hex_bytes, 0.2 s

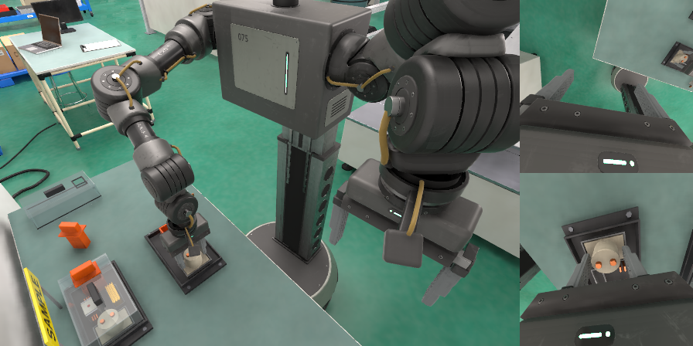R -195 675 443, 0 100 0, -75 0 -67, 55. L 141 313 196, 0 100 0, -74 0 68, 110. Base. Camera 719, -1 65 76, 100 2 0

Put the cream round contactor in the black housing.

8058028008008008007EC800800800800800800000800800800
